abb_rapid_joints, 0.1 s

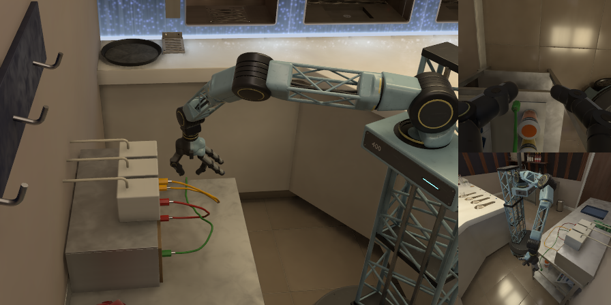R joints 38 84 -39 70 56 39 115, 440 -711 807, -6 -12 -99, -91 41 0, 42, tips 0 -34 176, 30 124 157, 0 32 178, -30 122 159. Torso joints 727. Base. Camera 1281 847 2105, -45 -69 -56, -85 53 4
MoveAbsJ [37.9,84.1,-39.0,70.3,55.5,39.2,114.7], vmax, fine, tool0;
g_MoveTo 42.2;
Set_thumb [0.0,-34.0,175.8];
Set_index [30.3,124.2,157.2];
Set_middle [0.0,31.5,177.9];
Set_ring [-30.3,122.0,159.4];
Set_torso [727.2];
Set_base [0.0,0.0,0.0];

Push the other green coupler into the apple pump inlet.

MoveAbsJ [37.8,83.9,-39.2,70.4,55.6,39.4,114.6], vmax, fine, tool0;
g_MoveTo 42.1;
Set_thumb [0.0,-34.1,175.7];
Set_index [30.3,124.5,157.0];
Set_middle [0.0,31.9,177.8];
Set_ring [-30.3,125.1,156.4];
Set_torso [699.8];
Set_base [0.2,0.0,0.0];
